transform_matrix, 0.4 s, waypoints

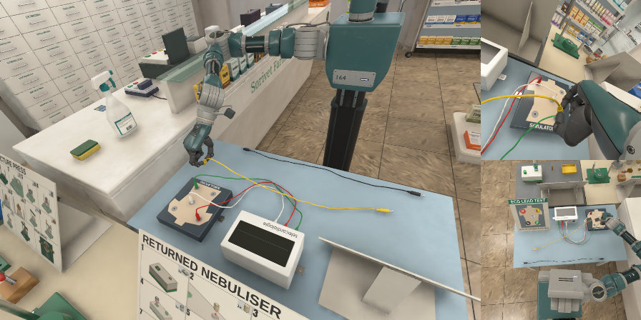R 558 -340 161, 4 7 -100, 97 -24 2, 0, tips 18 37 106, 18 59 107, 7 45 63, -10 43 56, -22 42 51. Base. Camera 965 116 669, -61 -45 -66, -51 85 -12
matrix: 0.235 0.971 0.036 0.558 0.969 -0.237 0.074 -0.340 0.081 0.018 -0.997 0.161; gripper: 0.000; thumb: 0.018 0.037 0.106; index: 0.018 0.059 0.107; middle: 0.007 0.045 0.063; ring: -0.010 0.043 0.056; little: -0.022 0.042 0.051
base: 0.000 0.000 0.000

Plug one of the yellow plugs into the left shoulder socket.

matrix: 0.206 0.967 0.149 0.664 0.822 -0.254 0.510 -0.393 0.531 0.018 -0.847 0.161; thumb: 0.020 0.051 0.098; index: 0.021 0.046 0.099
